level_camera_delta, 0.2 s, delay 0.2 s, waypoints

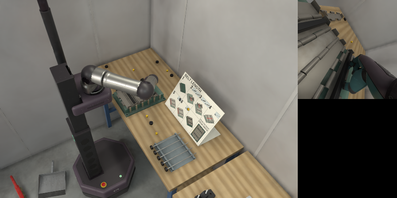R 19 1420 1362, 27 95 16, -49 -1 87, 26, tips 11 19 124, 14 75 125, 6 43 69, -10 41 59, -22 40 54. Base. Camera 1488, 0 75 66, 100 -1 0

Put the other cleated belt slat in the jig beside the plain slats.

R496501499499499500504t508497500i502503500m500500505r500499504l501499503 B501501500
